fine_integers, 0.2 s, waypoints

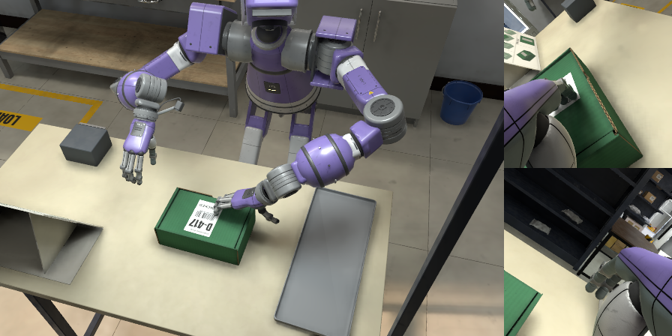R 511 -239 997, 20 1 -98, 98 -2 20, 76, tips 15 1 124, 21 92 125, 4 92 125, -13 92 122. L 503 48 874, 5 2 -100, 4 100 2, 96, tips 15 36 107, 21 -130 107, 4 -132 107, -12 -131 105. Base. Camera 1225 287 1916, -64 -20 -74, -28 96 -2
51078,-23881,99715,21370,20959,2272,7604,1459,106,12432,2095,9222,12535,373,9199,12538,-1260,9238,12179,50303,4775,87397,641,30960,256,9600,1488,3578,10660,2079,-12950,10679,438,-13239,10656,-1231,-13098,10455,0,0,0

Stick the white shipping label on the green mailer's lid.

51114,-23897,99704,21372,20962,2272,7615,1463,92,12430,2088,9195,12524,377,9217,12540,-1256,9257,12178,50405,4523,88279,646,30977,631,9555,1487,3573,10662,2084,-12845,10725,358,-12695,11054,-1277,-13039,10504,13,2,3
